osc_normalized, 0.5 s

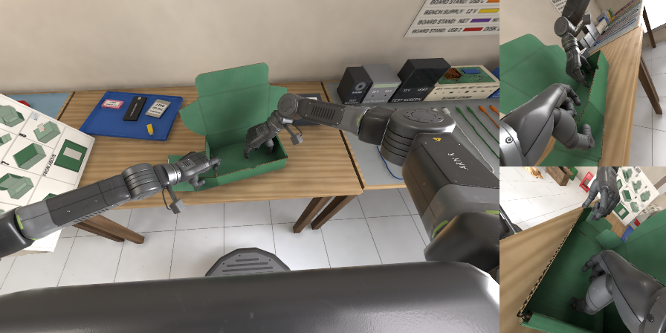R 486 -58 797, 0 1 -100, -16 99 0, 40, tips 15 9 124, 15 84 125, 6 44 74, -10 40 66, -21 39 59. L 389 106 831, 21 -23 -95, -62 72 -31, 27, tips 17 -18 107, 16 -75 107, 6 -44 74, -10 -40 66, -21 -39 59. Base. Head -3 58. Camera 66 -4 1405, 52 -3 -85, -6 -100 0

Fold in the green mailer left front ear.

[0.002, 0.000, -0.001, 0.000, 0.000, 0.000, -0.01, 0.004, 0.000, 0.005, 0.000, 0.006, 0.005, 0.000, 0.000, 0.000, 0.000, 0.000, 0.000, 0.000, 0.000, 0.000, 0.153, -0.142, 0.020, -0.007, 0.008, -0.381, 0.45, 0.000, 0.000, 0.000, 0.000, 0.000, 0.000, 0.000, 0.000, 0.000, 0.000, 0.000, 0.000, 0.000, 0.000, 0.000, 0.000, 0.000, 0.000, 0.000, 0.000]
